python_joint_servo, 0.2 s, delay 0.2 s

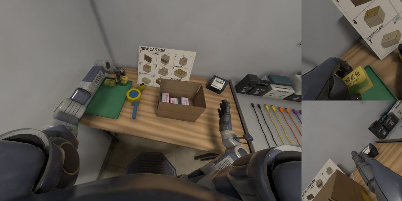R joints 63 -16 -1 101 92 -67 -5, 409 -325 933, 73 68 0, 68 -73 0, 29, tips 55 104 75, 26 143 96, 5 153 102, -18 145 97, -40 123 85. L joints 33 60 -59 49 52 -54 -8, 691 275 855, 0 0 -100, -97 22 0, 50, tips 14 -13 124, 21 -78 125, 4 -78 126, -13 -78 122, -27 -78 109. Torso joints 586. Base. Head 3 56. Camera 104 5 1435, 56 3 -83, 6 -100 0
right.servo_j([1.093, -0.275, -0.026, 1.767, 1.599, -1.176, -0.086])
right.gripper.move(0.029)
right.move_thumb(0.055, 0.104, 0.075)
right.move_index(0.026, 0.143, 0.096)
right.move_middle(0.005, 0.153, 0.102)
right.move_ring(-0.018, 0.145, 0.097)
right.move_little(-0.040, 0.123, 0.085)
left.servo_j([0.578, 1.049, -1.022, 0.847, 0.913, -0.935, -0.137])
left.gripper.move(0.050)
left.move_thumb(0.014, -0.013, 0.124)
left.move_index(0.021, -0.078, 0.125)
left.move_middle(0.004, -0.078, 0.126)
left.move_ring(-0.013, -0.078, 0.122)
left.move_little(-0.027, -0.078, 0.109)
torso.move(0.586)
base.move(0.000, 0.000, 0.000)
head.move(0.060, 0.978)

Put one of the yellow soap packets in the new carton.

right.servo_j([1.093, -0.275, -0.026, 1.765, 1.599, -1.176, -0.088])
right.move_index(0.027, 0.144, 0.097)
right.move_ring(-0.017, 0.145, 0.098)
right.move_little(-0.040, 0.123, 0.086)
left.servo_j([0.565, 1.184, -0.976, 0.990, 1.092, -1.223, -0.344])
left.gripper.move(0.034)
left.move_thumb(0.015, -0.046, 0.117)
left.move_index(0.021, -0.064, 0.123)
left.move_middle(0.004, -0.068, 0.124)
left.move_ring(-0.012, -0.074, 0.122)
left.move_little(-0.027, -0.077, 0.109)
